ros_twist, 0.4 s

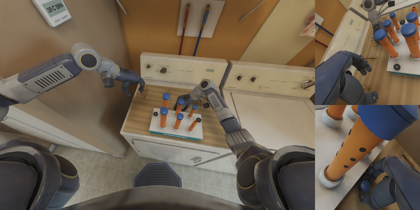R 496 -163 947, 0 0 -100, -9 100 0, 20, tips 15 29 124, 24 64 125, 7 63 124, -10 40 65, -21 39 59. L 453 111 1183, 0 0 -100, -49 87 0, 45, tips 15 -17 124, 24 -77 126, 7 -76 125, -10 -40 66, -21 -39 59. Base. Head 0 55. Camera 106 0 1569, 57 0 -82, 0 -100 0

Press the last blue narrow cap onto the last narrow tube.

right_twist: {linear: {x: 0.000, y: 0.001, z: 0.196}, angular: {x: 0.00, y: 0.00, z: 0.00}}
right_gripper: {position: 0.003}
right_thumb: {thumb_x: 0.001, thumb_y: 0.017, thumb_z: -0.002}
right_index: {index_x: -0.001, index_y: -0.011, index_z: -0.002}
right_middle: {middle_x: -0.001, middle_y: -0.012, middle_z: -0.002}
right_ring: {ring_x: 0.000, ring_y: 0.000, ring_z: -0.006}
right_little: {little_x: 0.002, little_y: 0.003, little_z: -0.006}
left_twist: {linear: {x: 0.056, y: 0.094, z: -0.104}, angular: {x: 0.01, y: 0.00, z: 0.79}}
left_gripper: {position: 0.045}
left_thumb: {thumb_x: 0.000, thumb_y: 0.000, thumb_z: 0.000}
left_index: {index_x: 0.000, index_y: 0.000, index_z: 0.000}
left_middle: {middle_x: 0.000, middle_y: 0.000, middle_z: 0.000}
left_ring: {ring_x: 0.000, ring_y: 0.000, ring_z: 0.000}
left_little: {little_x: 0.000, little_y: 0.000, little_z: 0.000}
cmd_vel: {linear: {x: 0.000, y: 0.000}, angular: {z: 0.000}}
head: {pan: 0.00, tilt: 0.00}
